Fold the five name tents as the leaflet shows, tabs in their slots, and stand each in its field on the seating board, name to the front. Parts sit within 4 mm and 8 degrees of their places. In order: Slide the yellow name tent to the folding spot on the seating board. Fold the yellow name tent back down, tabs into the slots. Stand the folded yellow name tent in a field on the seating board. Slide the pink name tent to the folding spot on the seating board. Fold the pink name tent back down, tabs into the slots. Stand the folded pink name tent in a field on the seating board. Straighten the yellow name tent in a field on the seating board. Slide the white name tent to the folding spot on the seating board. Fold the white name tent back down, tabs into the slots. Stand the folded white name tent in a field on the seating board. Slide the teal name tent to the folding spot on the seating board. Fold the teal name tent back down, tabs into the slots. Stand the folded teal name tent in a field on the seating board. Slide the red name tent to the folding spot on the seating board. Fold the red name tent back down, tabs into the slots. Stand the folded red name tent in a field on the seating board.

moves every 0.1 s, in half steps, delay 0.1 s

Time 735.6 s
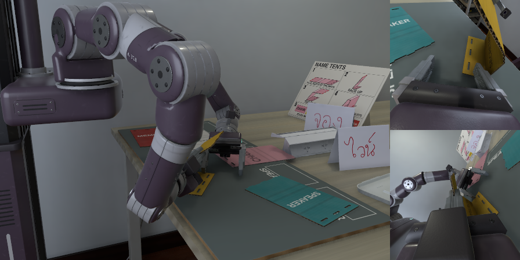C516 R505573453543489589553583484002e496516382 L520596477486551415401501517094e485513527

R510508495505500516500
R508506496502500511500
hold
hold
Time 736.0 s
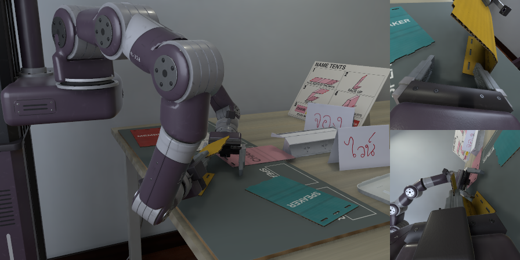C516 R507575452545491589544589487002e498516383 L520596477486551415401501517094e485513527

R497500501500500500500
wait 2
R496502499501500504500
R498504499503500510500
R498506499506500515500
R501508498505500521500
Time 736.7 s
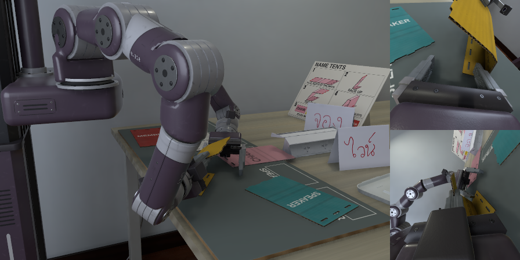C516 R508575452545492589540591488002e497516383 L520596477486551415401501517094e485513527

R503510499508500526500
R503512499509500530500
R500514500510500533500
R500514500510500533500
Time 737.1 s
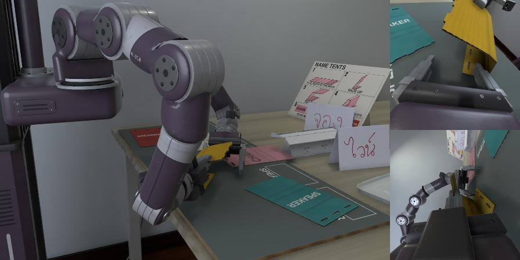C516 R509577451546496589522597493002e498516383 L520596477486551415401501517094e485513527

R500514500510500533500
R500514500510500533500
R499514502510500533500
R497514501510500533500
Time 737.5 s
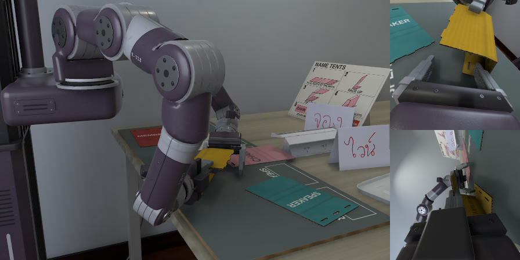C516 R509581451547501588498600501002e498516383 L520596477486551415401501517094e485513527

R497512501510500533500
R496510501510500533500
R496508501510500533500
R496506501510500533500
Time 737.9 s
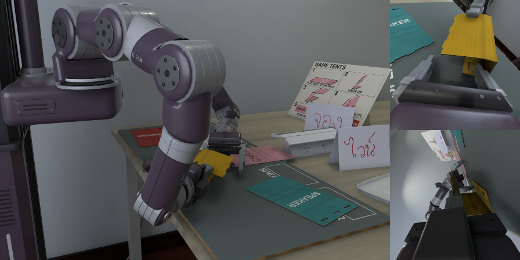C516 R509584451546506589470595509002e498516383 L520596477486551415401501517094e485513527

R496504501510500533500
R494502500512500534500
R493502502512500534500
R493502502512500534500
